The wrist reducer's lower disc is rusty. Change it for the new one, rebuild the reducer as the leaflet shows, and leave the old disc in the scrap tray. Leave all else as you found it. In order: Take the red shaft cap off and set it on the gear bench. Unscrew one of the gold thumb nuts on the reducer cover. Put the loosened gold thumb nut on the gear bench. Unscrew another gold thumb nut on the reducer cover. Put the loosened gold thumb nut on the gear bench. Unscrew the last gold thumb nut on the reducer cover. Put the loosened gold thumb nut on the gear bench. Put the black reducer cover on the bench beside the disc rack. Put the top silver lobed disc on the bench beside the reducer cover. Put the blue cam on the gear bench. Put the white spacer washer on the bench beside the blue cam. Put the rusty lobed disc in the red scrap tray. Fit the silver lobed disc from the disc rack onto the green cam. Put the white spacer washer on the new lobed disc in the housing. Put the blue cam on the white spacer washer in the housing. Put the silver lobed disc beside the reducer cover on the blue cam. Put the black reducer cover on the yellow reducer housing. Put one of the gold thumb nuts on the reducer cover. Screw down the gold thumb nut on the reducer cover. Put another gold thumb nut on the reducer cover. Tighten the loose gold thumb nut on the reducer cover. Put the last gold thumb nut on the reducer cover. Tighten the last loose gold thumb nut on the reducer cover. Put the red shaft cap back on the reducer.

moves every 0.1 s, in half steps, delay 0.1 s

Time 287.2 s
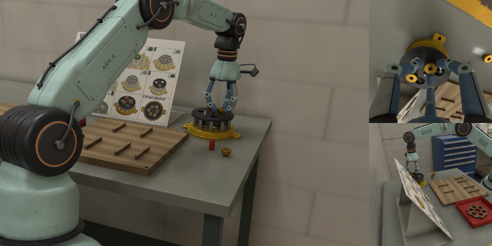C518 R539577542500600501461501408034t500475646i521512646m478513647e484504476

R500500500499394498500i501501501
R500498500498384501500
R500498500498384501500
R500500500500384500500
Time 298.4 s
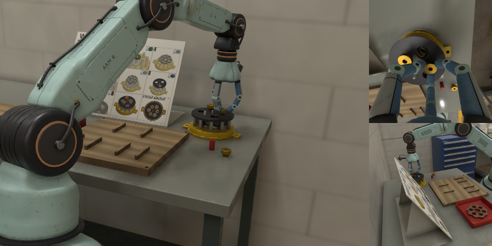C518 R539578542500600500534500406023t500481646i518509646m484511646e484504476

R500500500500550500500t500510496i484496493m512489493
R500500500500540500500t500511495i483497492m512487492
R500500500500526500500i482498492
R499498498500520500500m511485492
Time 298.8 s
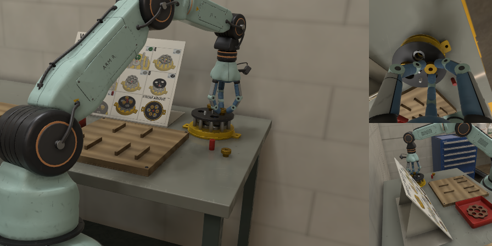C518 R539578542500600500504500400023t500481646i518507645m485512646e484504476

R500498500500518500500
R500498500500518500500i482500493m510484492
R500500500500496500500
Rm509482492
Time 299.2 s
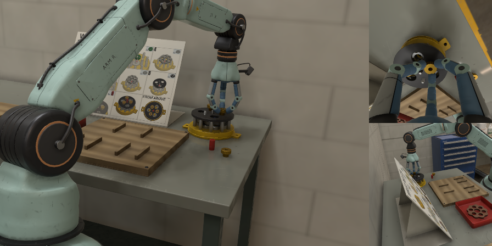C518 R540578542500600500499501400023t500481646i517508645m485512646e484504476

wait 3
Rt500507497i490498496m508491495
Rt500502499i497500499m502497499
Rt500498500i501501500m499501500
Rt500497500i502502500m497501500
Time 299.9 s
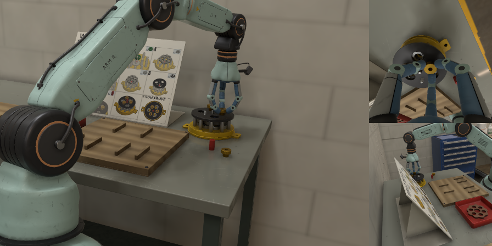C518 R540578542500600500501500400025t500480646i518508646m485513646e484504476

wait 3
Rm498500500
Rt500499500i501501500m498499500
Rt500499501i501502501m498499501
Rt500499501m498499501
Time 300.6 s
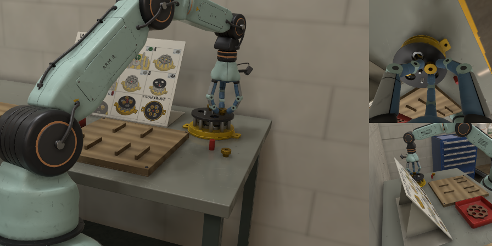C518 R539578542500600500501500400031t500477646i520510646m480513646e484504476

R500492500t500499501i501502501
R500470500t500499500
R499454496500496500500t500497500i502502500m498501500
R501452489500488500500
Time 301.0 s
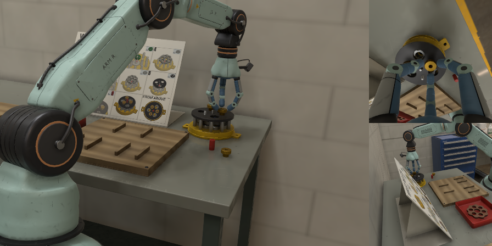C518 R539572541500600501502501400034t500475647i521512647m479513647e483503475

R501464477500470500500i502501500
R500488460500436500500
R499512444500408500500
R499522435498396501500
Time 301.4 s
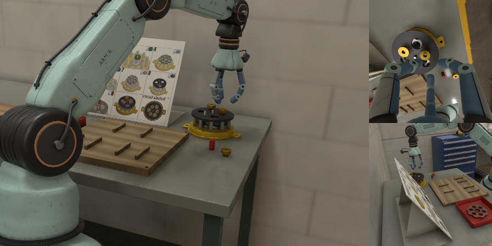C518 R539569533500600501545501411037t500473647i523513647m477513647e481496470

R500524433498396501500
R500526433500396500500
R501526435500396500500
R499526435500396500500
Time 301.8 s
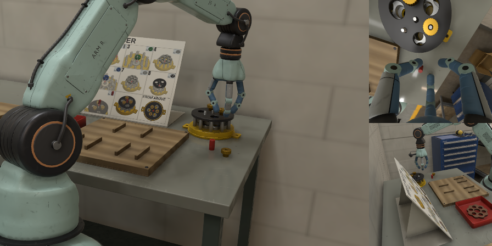C518 R539575519500600501595500468038t500473647i523513647m477513647e477489462

R499526435499398498500
R499526435498398499500
R499526435498396501500
R501526437498398501500
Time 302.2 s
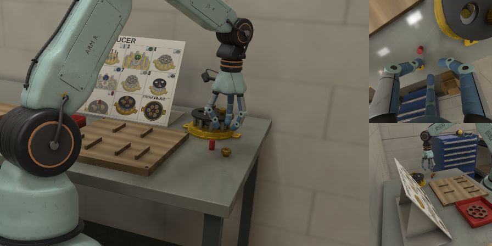C518 R539580505500600501590499544038t500473647i523513647m477513647e475485457

R499526444498412501500
R499524463500440500500
R499520484500472500500
R500512494
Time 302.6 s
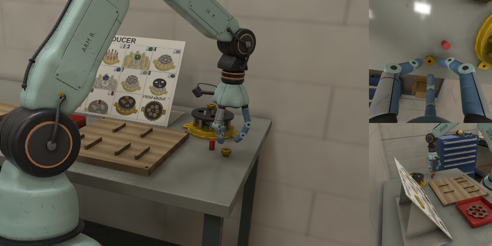C518 R539586496500600501561499579038t500473647i523513647m477513647e474483454

hold
hold
R501518502
R501534502
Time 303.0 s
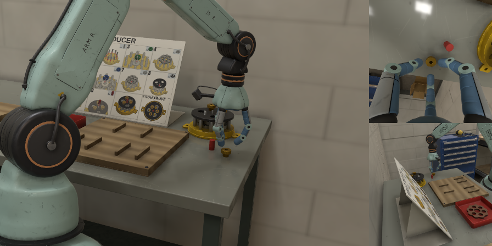C518 R539589496500600501560500580038t500473647i523513647m477513647e475484455

R500536500
R500526500t500505500i496498500m505497500
R500516500
R500506500t500505500i496497500m505497500
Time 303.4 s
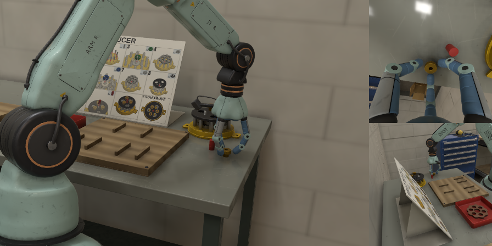C518 R539594496500600501560500580030t500477647i520512647m481511647e477486456

R500502500t500505500i496497500m504497500
Rt500505500i496497500
Rt500503498i496498498m505497497
Rt500506496i491495495m510494494
